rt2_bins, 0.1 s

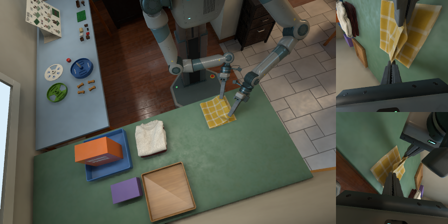R 434 49 62, 70 -35 -62, 46 -43 77, 2. L 572 58 64, 45 -58 -68, -31 61 -73, 2. Base. Camera 949 -268 1244, -40 -5 -91, 24 96 -16

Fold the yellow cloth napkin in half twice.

0 128 131 123 125 129 130 255 128 130 123 125 129 129 249 128 128 128
